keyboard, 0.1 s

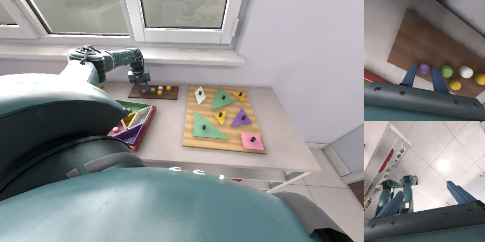R 461 216 -126, 0 100 0, 77 0 -64, 110. L -233 493 655, 0 100 0, 97 0 22, 37. Base. Head 40 50. Camera 526, 0 77 64, 100 0 0

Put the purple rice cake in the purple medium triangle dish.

L> x3
